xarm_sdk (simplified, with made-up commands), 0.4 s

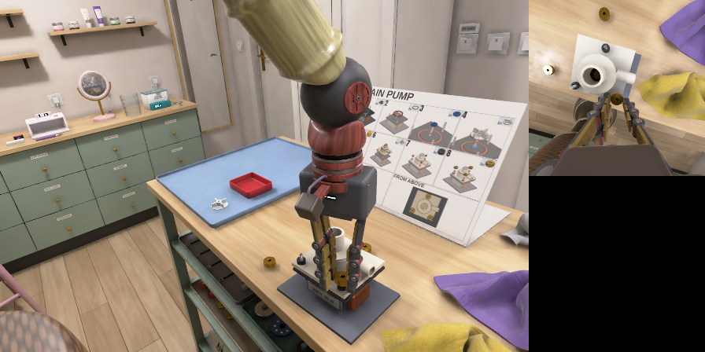R 525 -118 101, 1 0 -100, 32 -95 0, 24. Camera 209 -385 466, 54 73 -42, 77 -63 -11
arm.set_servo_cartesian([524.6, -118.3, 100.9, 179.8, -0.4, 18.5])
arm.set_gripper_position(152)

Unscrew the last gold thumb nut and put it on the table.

arm.set_servo_cartesian([531.4, -125.2, 100.3, 179.5, 0.2, 74.1])
arm.set_gripper_position(97)
